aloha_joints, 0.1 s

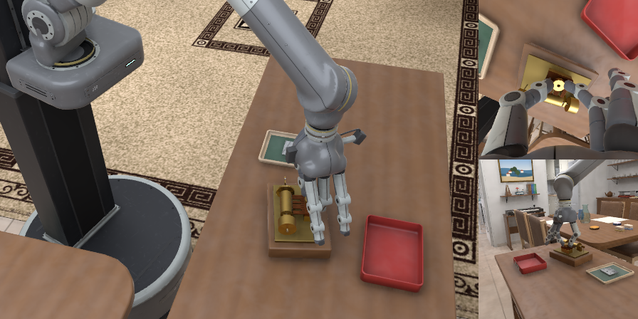R joints -10 47 -14 79 -5 64 16, 723 14 94, 0 0 -100, 77 -64 0, 18, tips 0 -21 175, 30 99 175, 0 20 178, -30 108 170. Torso joints 731. Camera 977 -684 898, -38 61 -69, 85 53 0
[-0.175, 0.825, -0.238, 1.383, -0.087, 1.110, 0.280, 0.12, 0.000, -0.021, 0.175, 0.030, 0.099, 0.175, 0.000, 0.020, 0.178, -0.030, 0.108, 0.170, 0.731]

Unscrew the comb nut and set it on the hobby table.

[-0.154, 0.823, -0.206, 1.380, -0.115, 1.110, 0.167, 0.02, 0.000, -0.010, 0.171, 0.030, 0.099, 0.175, 0.000, 0.003, 0.172, -0.030, 0.108, 0.170, 0.731]
